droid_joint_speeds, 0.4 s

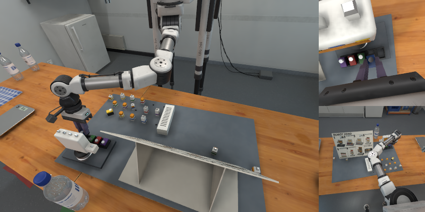R joints -19 77 81 76 -67 -91 -62, 857 -186 85, 17 2 -99, 13 -99 0, 20. Torso joints 612. Base. Camera 1057 318 591, -63 -34 -70, -41 91 -8

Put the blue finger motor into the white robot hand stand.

[0.01, -0.02, 0.01, -0.02, 0.02, 0.01, 0.00, 1.00, 0.000, 0.000, 0.000, 0.000]
